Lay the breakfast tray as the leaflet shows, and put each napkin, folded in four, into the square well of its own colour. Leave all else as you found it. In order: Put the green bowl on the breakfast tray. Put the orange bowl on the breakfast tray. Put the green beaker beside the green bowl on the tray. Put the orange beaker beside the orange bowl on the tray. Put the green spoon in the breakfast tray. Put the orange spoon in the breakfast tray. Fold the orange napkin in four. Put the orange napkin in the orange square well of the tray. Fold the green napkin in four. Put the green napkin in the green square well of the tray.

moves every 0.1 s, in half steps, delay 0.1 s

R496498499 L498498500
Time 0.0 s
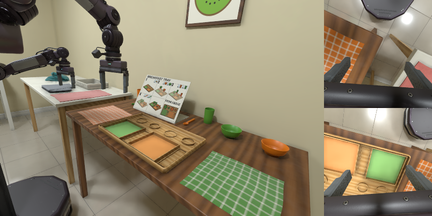C519 R449542423500600500407500537110e401432381 L341560514500600500407500537110e264537479

B501499500
B502495498
B504490496
L500500498 B506485495
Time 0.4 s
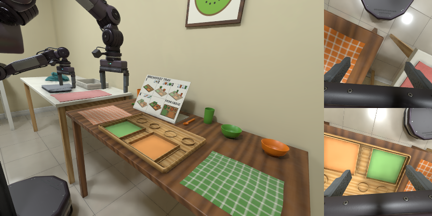C519 R451541423500600500407500538110e404432380 L343560514500600500407500537110e266537480

B508480493
B509475491
B511470490
B513466489
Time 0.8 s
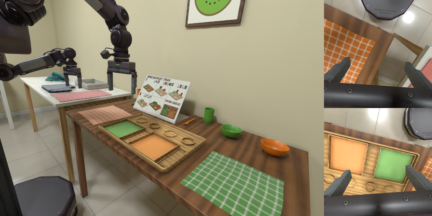C519 R462542418500600500408500540110e414432377 L357560513500600500408500539110e279537480

B514463487
B515459485
B517456484
R499498498 B518453484
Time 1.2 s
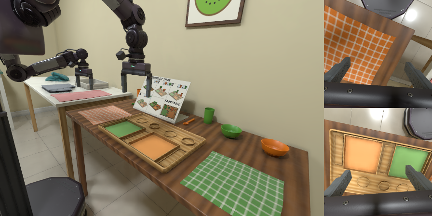C519 R481541410500600500410500544110e430432371 L380560509500600500410500543110e300537480

B519450483
B519448482
B520446481
B521445481
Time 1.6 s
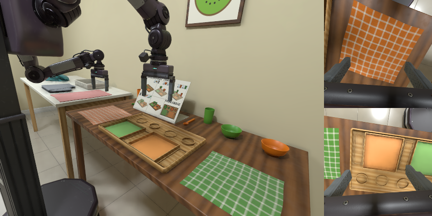C519 R504541399500600500413500549110e451432363 L409560504500600500412500548110e327537479

B521444480
B521444480
B521443480
B521444481
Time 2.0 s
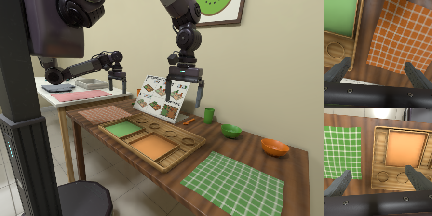C519 R528541386500600500416500554110e473432353 L440560496500600500416500554110e357537476

B520445481
B520447481
B519448482
B519450483
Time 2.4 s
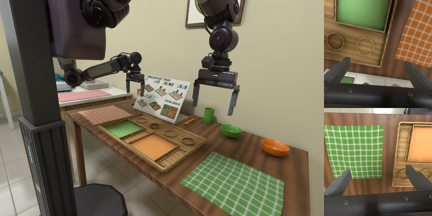C519 R551542371500600500419500559110e494432342 L469560486500600500419500558110e385537472

B518453484
B517457485
B515460486
B514463487
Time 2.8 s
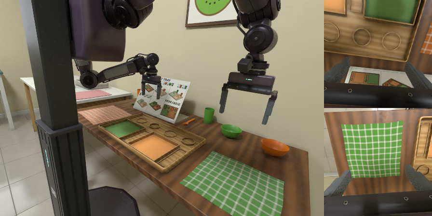C519 R569542359500600500422500563110e510432332 L492560478500600500422500562110e407537467

B512467488
B511471490
B509476492
B507481493
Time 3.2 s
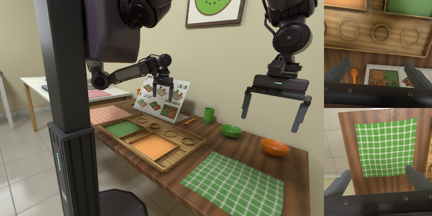C519 R580542349500600500424500565110e521432325 L507560471500600500424500565110e422537463

B505486495
B504491497
B502496499
hold
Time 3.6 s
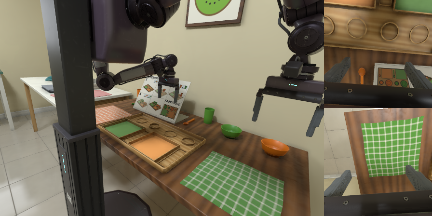C519 R584542346500600500425500566110e524432322 L513560469500600500424500566110e427537461

hold
hold
hold
hold
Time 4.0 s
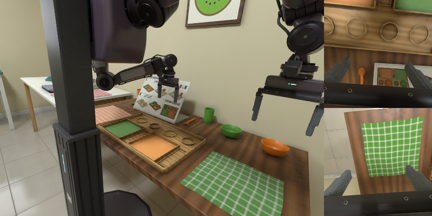C519 R584541347500600500425500566110e525432322 L512560469500600500424500565110e427537461

hold
hold
hold
R499500506500502500500 L496500509503500497500
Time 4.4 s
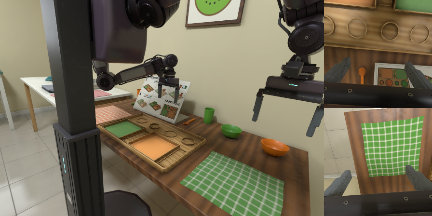C519 R584541347500600500425500566110e525432322 L512560469500600500424500566110e428537461

R501504515502504500497 L495500519508498494500
R503508521502506500500 L492502531513496491500
R506510526502508500494 L488502542517496488500
R508512535504508501500 L487504552520494484500
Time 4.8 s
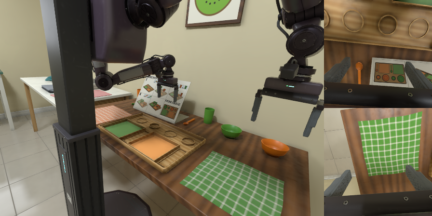C519 R585544351499600501428499569110e528434323 L511561475507599509423499564110e422538467

R508514541504510501492 L486506558523494483500
R508514543504512501500 L483506562525494483500
R510514544504512501497 L480504563525492481500
R510516544503510503500 L478502565525492481500
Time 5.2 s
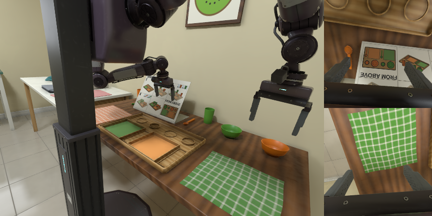C519 R588547360498600504434496575099e534439324 L508562489519594528419499559110e411536480

R508516543505510503497 L475502568525494483500
R510516544506512501500 L468500572523494483500
R510516544504512501497 L459500574521494482500
R508516543504512501500 L451500574518494486500
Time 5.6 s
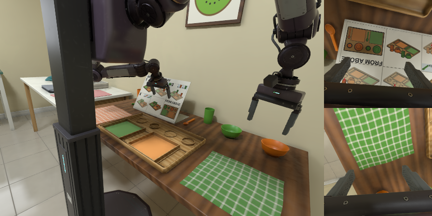C519 R591551369497600507440492580093e538444325 L503563503528586543417499555110e401531491

R508514543504512501500 L445500573515494489500
R510516542504510501500 L442500568513494491500
R510516542504510501495 L439500563510496494500
R510516542504512501500 L438500561507496496500
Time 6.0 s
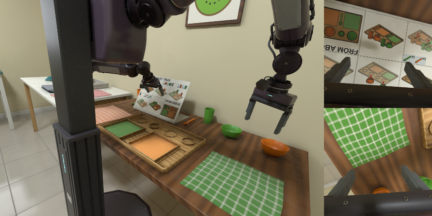C519 R594555380496599511448489585088e545452329 L490563521533578554414500552110e382520500

R510516542506512501497 L436500558
R508516541506510501500 L435498556502498499500
R508514541504510501497 L431500555e454504437
R508514543504512501500 L432496558500496500500e466506438
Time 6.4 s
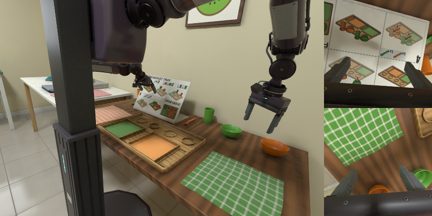C519 R597559389496599515456485588082e550458332 L477563533533576555414501551110e369519488

R510516544504512501500 L434496560e479510441
R510516544504512501500 L432498559500496500500e486510449
R510516544503510503495 L430500559
R508516541504510501500 L430500559
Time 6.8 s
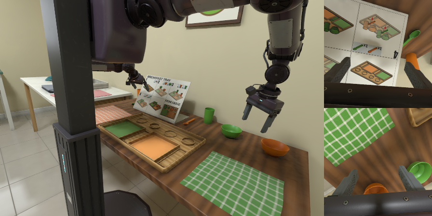C519 R599563398496598518463482591077e553463336 L464563545532577556413501549110e365521478

R508514541504512501497 L430500557500496500500
R508512543506512501500 L431502555e489492495
R510514544506510501497 L433502556e486488505
R510516542504510501500 L432500558502498500500
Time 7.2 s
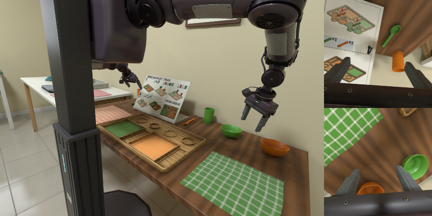C519 R602567408496597522472478593071e558471342 L448563559531577556412501547110e362519473

R510516542504512501500 L436498560500496500500
R510516542504512501500 L444498567500496500500
R510516542504512501495 L457496574
R510516542504512501500 L482496582
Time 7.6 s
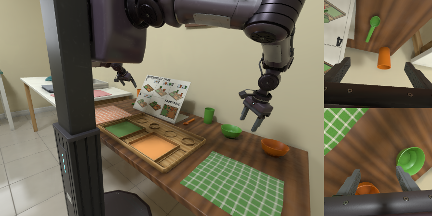C519 R605571418496597525481475595066e560478349 L436563575530576557411501546110e362518478

R512516544504510501497 L503496587
R512516544506510501500 L521494583
R512514542506512501500 L529494575
R510514535504510501500 L527494564500498500500
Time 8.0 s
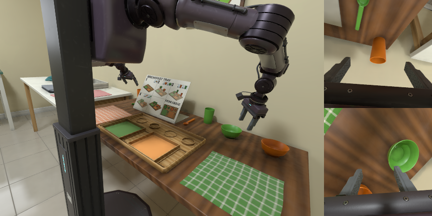C519 R608575428497596529490471595063e562483356 L440562593530577557411501545110e372518493

R505512528502508500497 L522494553
R503508519502506500500 L518496537
R503504513502504500500 L510496525
R501502506 L505498512
